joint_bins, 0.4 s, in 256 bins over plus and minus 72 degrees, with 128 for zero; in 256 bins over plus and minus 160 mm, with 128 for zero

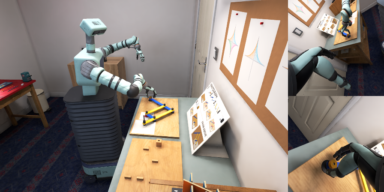R joints 65 31 -74 104 58 -104 122, 478 -26 51, 0 -1 -100, 100 -5 0, 37, tips 12 14 105, 17 64 106, 3 64 105. L joints 20 85 5 106 139 -93 -9, 420 370 273, 0 0 -100, -50 87 0, 81, tips 13 10 103, 18 -89 104, 3 -90 105. Torso joints 248. Base. Camera 344 -1304 734, 5 88 -46, 100 -8 -5

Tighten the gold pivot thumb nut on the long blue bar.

130 138 124 133 119 159 93 117 128 128 128 128 128 128 128 128 128 128 128 128 128 128 128 128 255 128 128 128 128 128 128 128 128 128 128 128 128 128
